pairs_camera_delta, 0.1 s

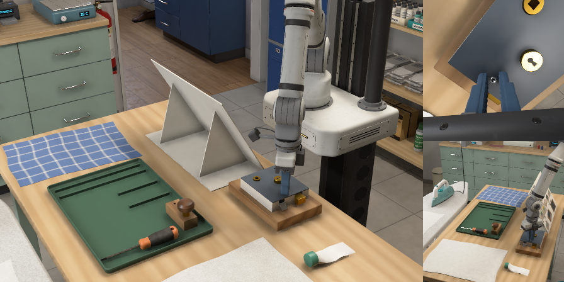R 195 122 1564, 2 88 47, 21 -46 86, 14. Base. Camera 933, -2 -88 -47

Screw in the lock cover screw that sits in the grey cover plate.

position x=+0 y=+0 z=+0 rotation rx=+0.0 ry=+0.1 rz=+0.0 grip=-14
